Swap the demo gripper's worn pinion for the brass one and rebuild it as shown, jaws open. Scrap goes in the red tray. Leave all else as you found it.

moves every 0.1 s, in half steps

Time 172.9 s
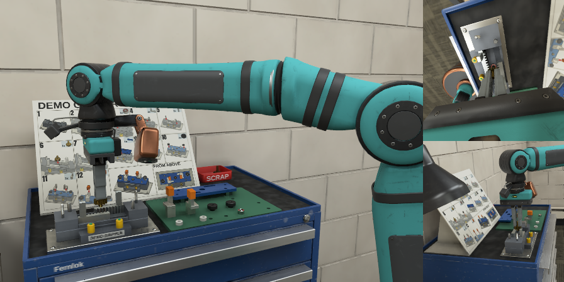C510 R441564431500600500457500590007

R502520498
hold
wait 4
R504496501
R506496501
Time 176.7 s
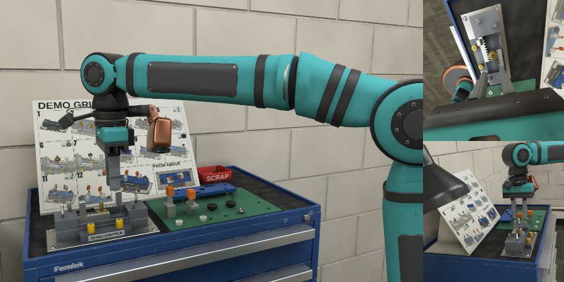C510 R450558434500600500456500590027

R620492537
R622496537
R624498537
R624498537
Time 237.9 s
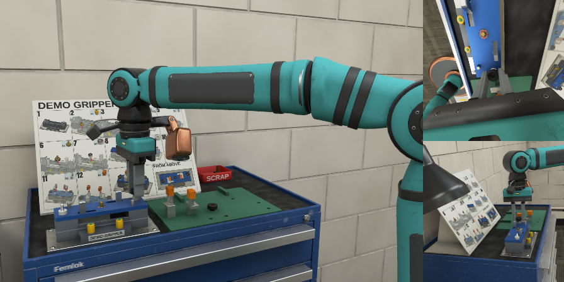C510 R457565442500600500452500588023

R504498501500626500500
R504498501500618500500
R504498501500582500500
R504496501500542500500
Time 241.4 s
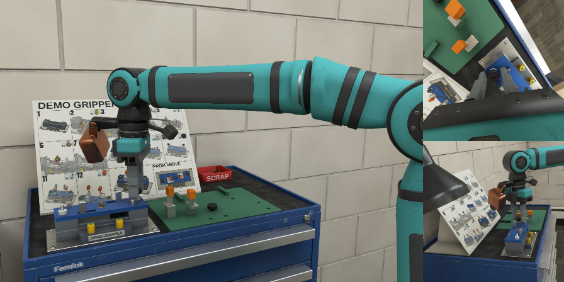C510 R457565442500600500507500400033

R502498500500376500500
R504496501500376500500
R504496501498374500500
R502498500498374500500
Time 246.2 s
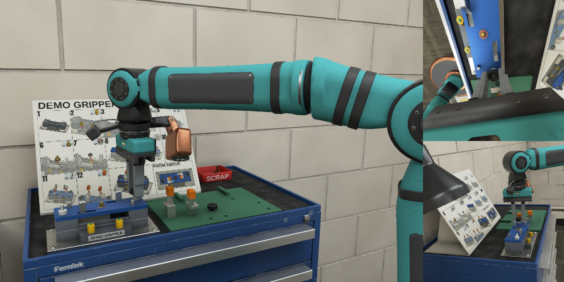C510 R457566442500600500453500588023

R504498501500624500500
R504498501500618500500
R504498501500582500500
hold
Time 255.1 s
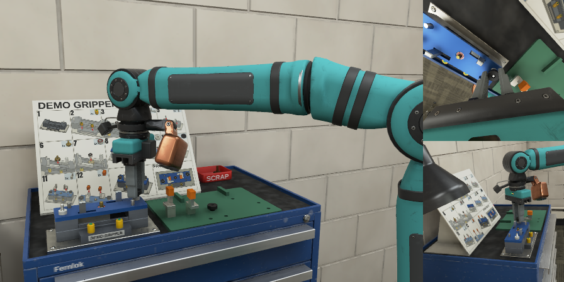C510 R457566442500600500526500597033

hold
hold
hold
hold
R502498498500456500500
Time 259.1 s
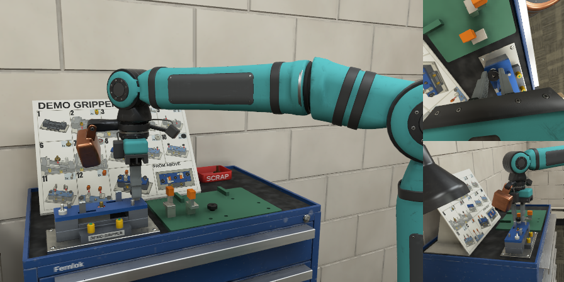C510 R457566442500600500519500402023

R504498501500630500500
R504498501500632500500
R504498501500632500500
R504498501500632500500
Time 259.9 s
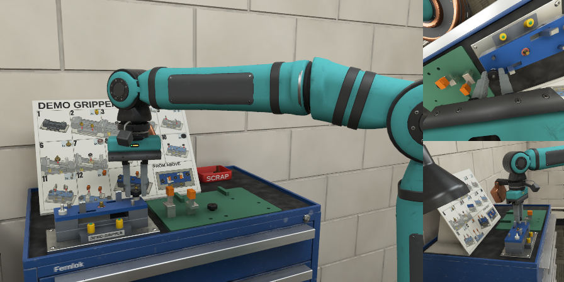C510 R457566442500600500401500487023

R504496501500632500500
R504496501500632500500
R504496501500632500500
R504496501500632500500
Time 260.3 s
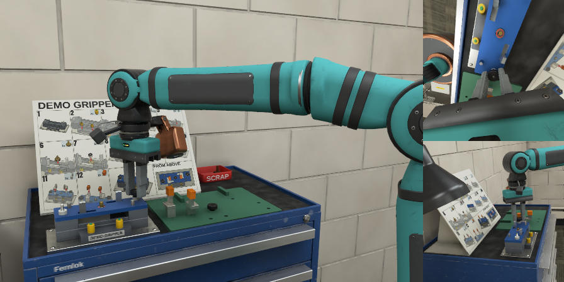C510 R457566442500600500423500563023

R504496501500632500500
R504496501500632500500
R504498501500626500500
R504498501500588500500
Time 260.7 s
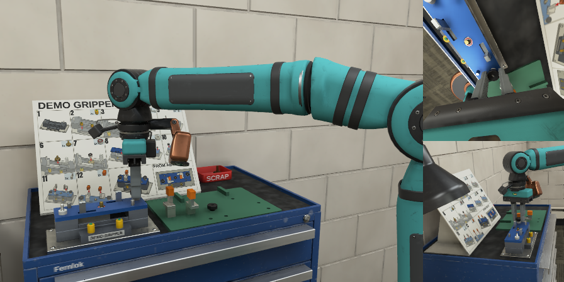C510 R458566442500600500489500599024

R502498500500546500500
R502498500500516500504
hold
hold
hold
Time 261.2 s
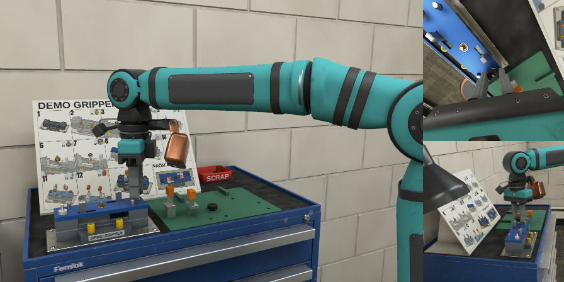C510 R457566442500600500501500600024

hold
R502498500500502500515
R502498500500502500509
hold
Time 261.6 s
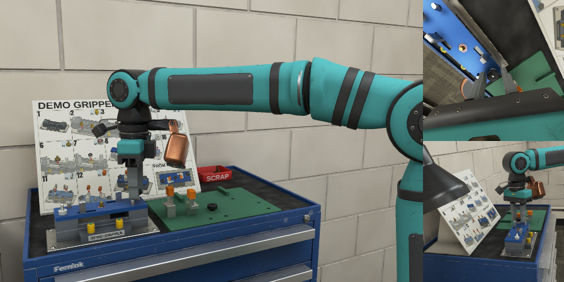C510 R457566442500600500502500600033

hold
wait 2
R502480498
R506462501500494500500
R521450507500464500500
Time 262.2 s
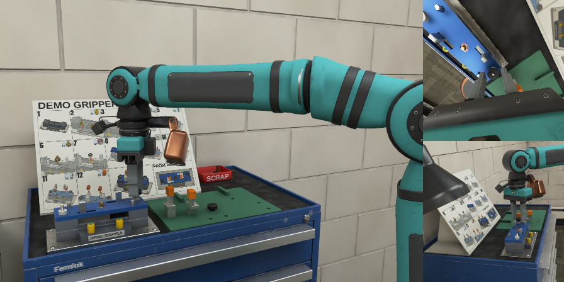C510 R457564442500600500501500600033

R542452517500430500500
R565466526500402502500
R580480531500388500500
R590492534500386500500
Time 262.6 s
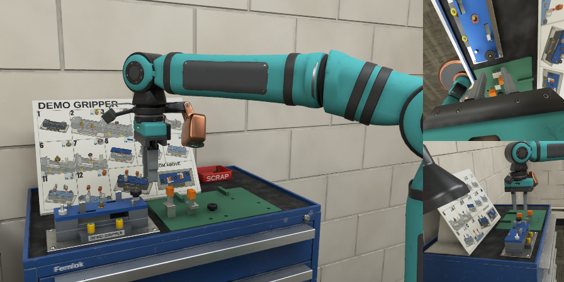C510 R467557446500600500451500587033

R590498534500386500500
R590498536500388500500
R588500536502388500500
R588506536502388500500
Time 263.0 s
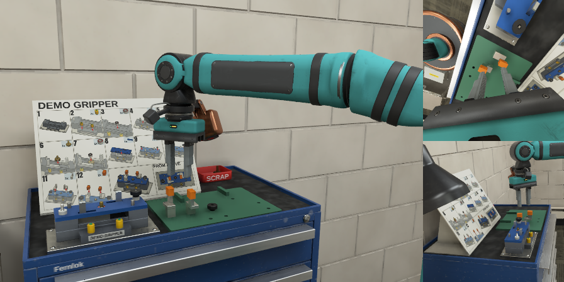C510 R482557453500600499406500534033

R586516533502386500500
R578532530502386500500
R567552524502384500500
R548566517502392500500
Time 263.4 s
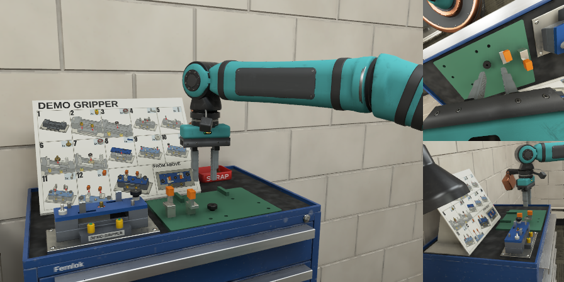C510 R496563459499600500407499464033

R531570511500406498500
R516560504500436500500
R506544501500466500500
R502524498
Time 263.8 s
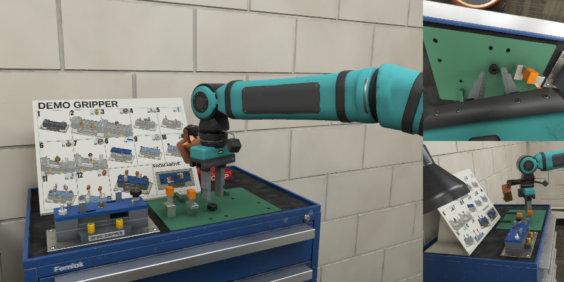C510 R500574460500600499432500427033

hold
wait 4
R500498498
hold
hold
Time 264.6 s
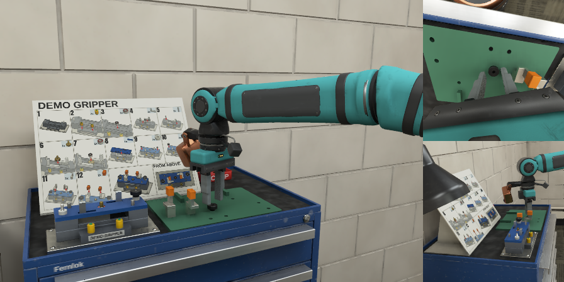C510 R500576460500600500433500426033

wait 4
R500504498500498500500
R500510498500494500500
R500520498
R502526498
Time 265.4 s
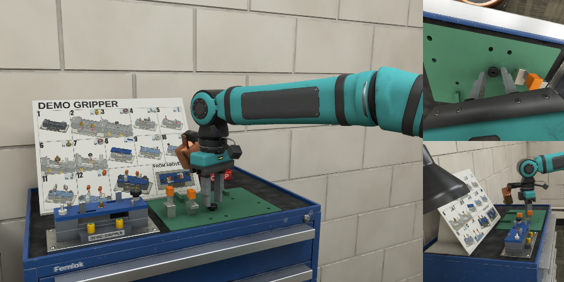C510 R500578460500600500434500424033

R502522498
hold
hold
hold
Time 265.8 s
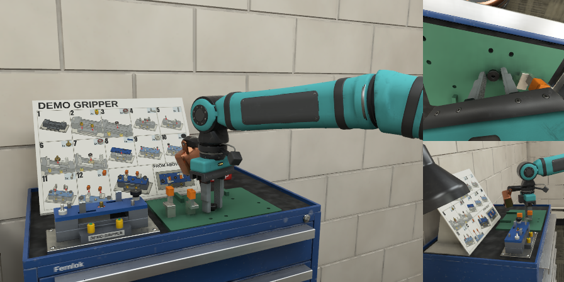C510 R500581460500600500435500424033

R502498500502500500467
hold
R500498498500500500500
hold
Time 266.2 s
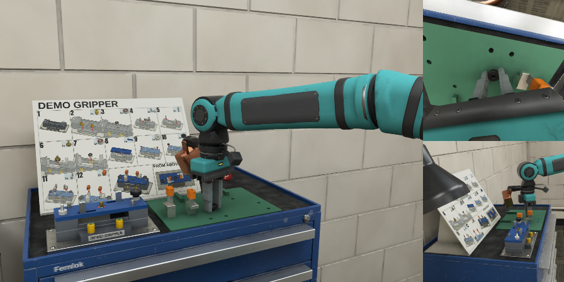C510 R500581460500600500435500424023

hold
hold
R502486498
R502470498500492500500
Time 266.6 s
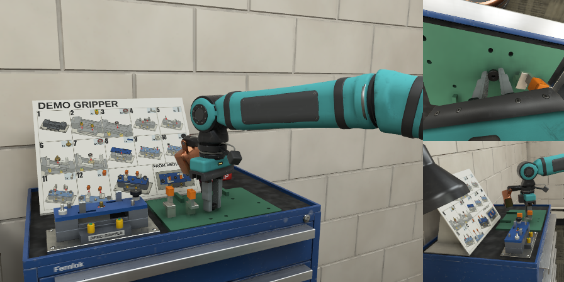C510 R500580460500600500435500424023

R497436495500458500500
R487406492500418500500
R465394480500390500500
R444402469500380500500
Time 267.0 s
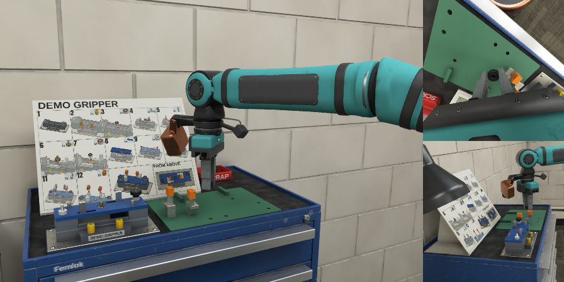C510 R496564458500600500479500402023

R420430455500378500500
R405458447498378500500
R394480441498378500500
R390492439498378500500
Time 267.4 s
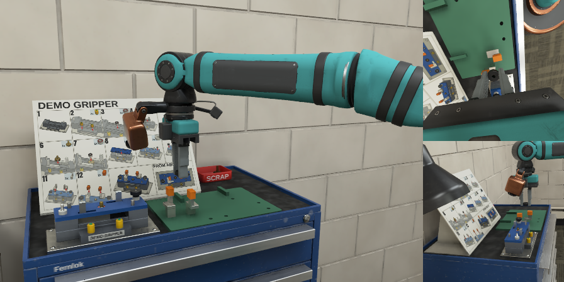C510 R479557449501600501553500415023

R388498438498378502500
R390500439498378502500
R390500439498376502500
R390498439498376500500
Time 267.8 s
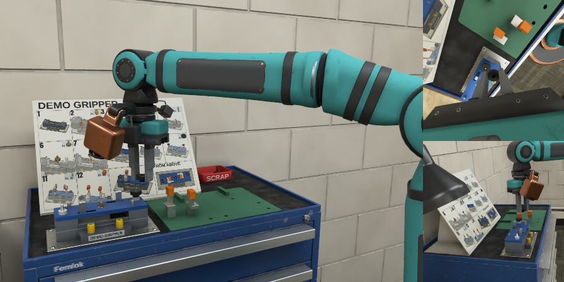C510 R459557438500600500597500476023

R388500438498378500500
R390500439500378500500
R390500439500378502500
R394500439498378502500
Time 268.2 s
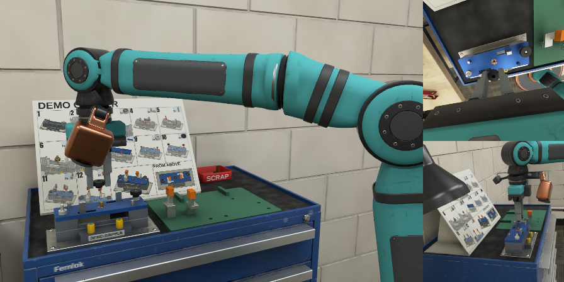C510 R439557427500600501587500550023

R403510447498384500500
R418520455500396500500
R448524470500430502500
R478518484500466502500
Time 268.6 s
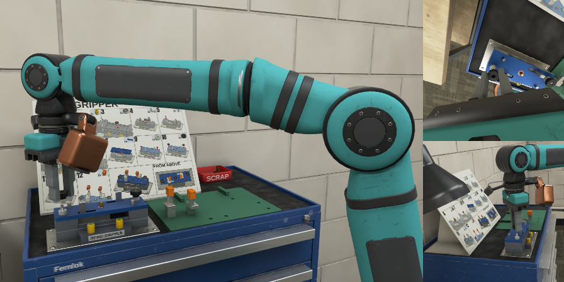C510 R425561420500600500546500589023

R499508496
hold
hold
R502498500
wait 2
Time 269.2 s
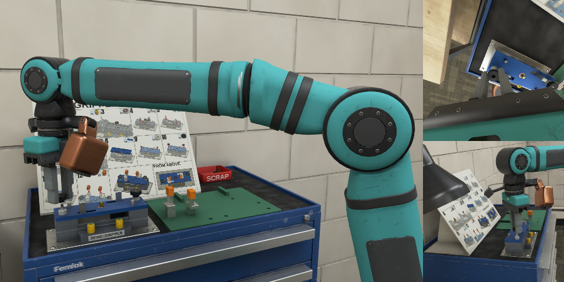C510 R425561420500600500544500590023

hold
hold
R506496501
hold
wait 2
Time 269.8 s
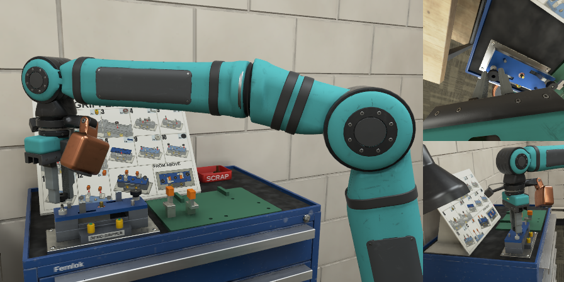C510 R425561420500600500544500590023

hold
R502500498
R502502498
R502508498
R502512500
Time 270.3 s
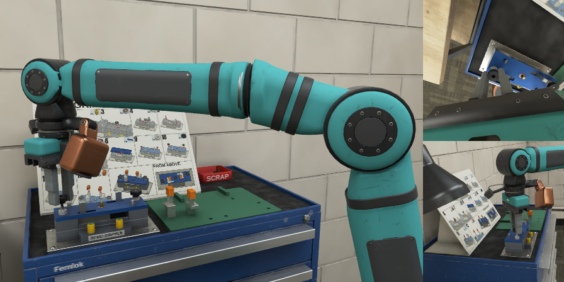C510 R425563420500600500544500590023

R502514500
R502514500
hold
hold
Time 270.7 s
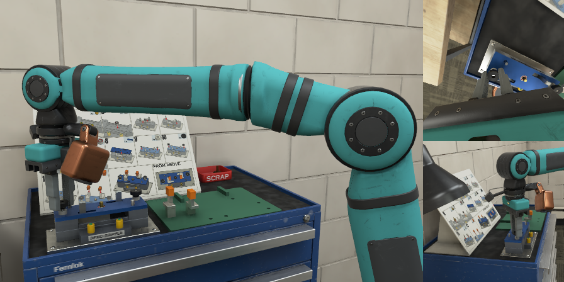C510 R425565420500600500544500590023

hold
hold
R502500500500544500500
R502500500500588500500
R502500500500618500500
